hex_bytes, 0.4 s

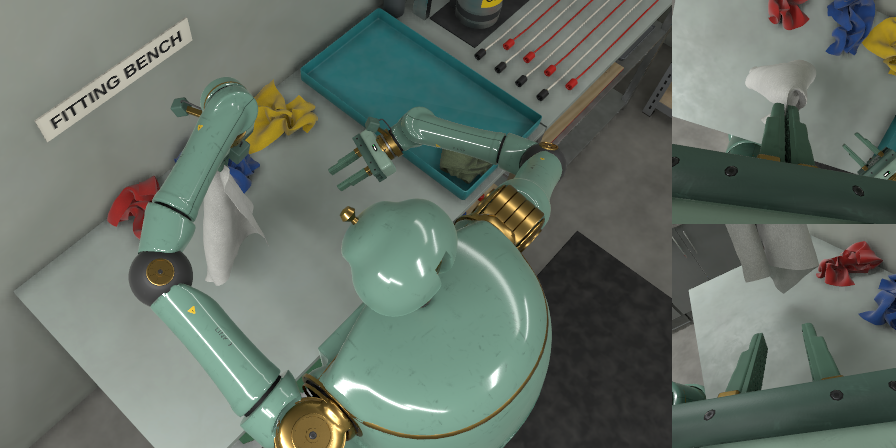R 14 1345 884, -83 41 -38, -42 0 91, 37. L -208 1086 747, -21 97 15, 58 0 81, 2. Base. Camera 2330, 1 87 49, 100 -1 0

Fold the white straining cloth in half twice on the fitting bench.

800800800800800800AA4800800800800800800FFF800800800
